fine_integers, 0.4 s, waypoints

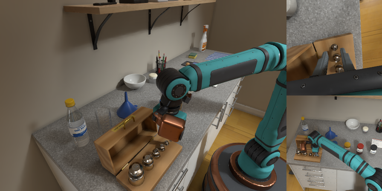R 419 533 74, 1 0 -100, -100 0 -1, 31. Camera 212 925 530, 54 -65 -53, -78 -63 -1
41920,53298,7359,-22245,22143,-77,3067

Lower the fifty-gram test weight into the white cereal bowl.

41901,53381,4009,-22183,22267,46,3067
